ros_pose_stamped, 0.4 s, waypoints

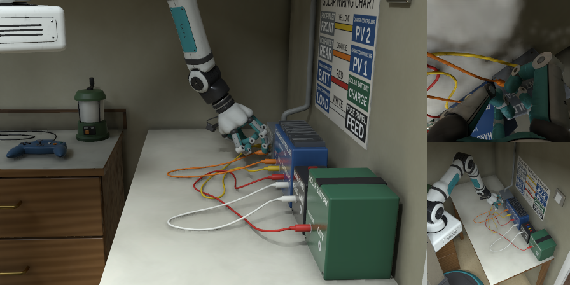R 696 68 47, 49 -30 -82, 70 -42 58, 39, tips 0 28 100, 26 -8 108, 16 22 146, -16 21 146, -25 -8 109. Base. Camera -28 -1052 456, 45 85 -28, 89 -46 0
pose: {position: {x: 0.6957, y: 0.0676, z: 0.0472}, orientation: {x: 0.831, y: 0.468, z: 0.149, w: 0.263}}
gripper: {position: 0.0387}
thumb: {thumb_x: 0.0000, thumb_y: 0.0281, thumb_z: 0.1002}
index: {index_x: 0.0256, index_y: -0.0081, index_z: 0.1080}
middle: {middle_x: 0.0163, middle_y: 0.0215, middle_z: 0.1464}
ring: {ring_x: -0.0164, ring_y: 0.0215, ring_z: 0.1465}
little: {little_x: -0.0254, little_y: -0.0085, little_z: 0.1087}
base: {forward: 0.0000, left: 0.0000, turn_left: 0.000}

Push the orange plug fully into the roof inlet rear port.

pose: {position: {x: 0.6822, y: 0.0748, z: 0.0398}, orientation: {x: 0.805, y: 0.511, z: 0.161, w: 0.255}}
gripper: {position: 0.0381}
thumb: {thumb_x: 0.0000, thumb_y: 0.0280, thumb_z: 0.1003}
index: {index_x: 0.0257, index_y: -0.0081, index_z: 0.1079}
middle: {middle_x: 0.0162, middle_y: 0.0217, middle_z: 0.1460}
ring: {ring_x: -0.0160, ring_y: 0.0215, ring_z: 0.1468}
little: {little_x: -0.0247, little_y: -0.0082, little_z: 0.1087}
base: {forward: 0.0005, left: -0.0002, turn_left: 0.000}
